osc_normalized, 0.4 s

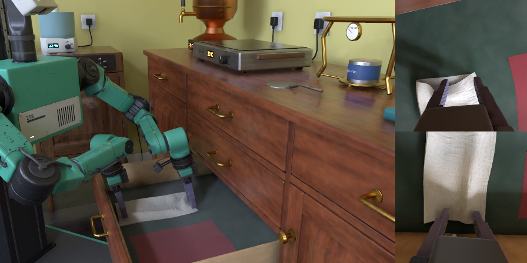R 268 101 467, 12 13 -98, 66 -75 -2, 41. L 443 242 467, 15 15 -98, 63 -78 -2, 43. Camera 892 -752 1077, -37 87 -32, 92 39 0

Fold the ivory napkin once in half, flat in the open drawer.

[-0.016, -0.013, 0.449, 0.000, 0.000, 0.000, -0.09, -0.024, -0.016, 0.451, 0.000, 0.000, 0.000, -0.08]
